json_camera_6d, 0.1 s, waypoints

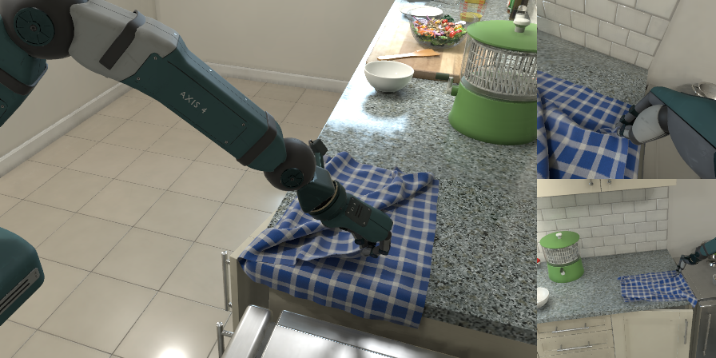R 167 112 843, 14 55 82, 91 26 -33, 0, tips 14 44 123, 21 49 125, 5 50 126. Camera 1523, 1 -84 -55
{"arm": {"position": [0.167, 0.112, 0.843], "rotation": [0.401, -0.789, 0.465, 0.905, 0.264, -0.333], "gripper": 0.000, "thumb": [0.014, 0.044, 0.123], "index": [0.021, 0.049, 0.125], "middle": [0.005, 0.050, 0.126]}}

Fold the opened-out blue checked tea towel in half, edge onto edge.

{"arm": {"position": [0.172, 0.114, 0.832], "rotation": [0.427, -0.786, 0.446, 0.891, 0.282, -0.356], "gripper": 0.000, "thumb": [0.021, 0.081, 0.101], "index": [0.017, 0.022, 0.109], "middle": [0.005, 0.036, 0.117]}}
